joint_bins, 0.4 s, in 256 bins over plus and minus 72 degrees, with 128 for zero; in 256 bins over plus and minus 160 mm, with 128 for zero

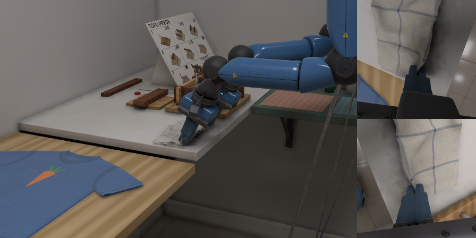R joints -46 6 84 -19 -72 140, 446 61 21, 42 -1 -91, 91 -2 42, 2. L joints 4 -12 102 3 -65 -96, 449 234 21, 42 -1 -91, -91 1 -42, 2. Torso joints 789. Base. Camera -119 1388 506, 43 -85 -32, -89 -45 -1

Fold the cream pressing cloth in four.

128 128 128 128 128 128 61 128 128 128 128 128 128 61 128 128 128 128
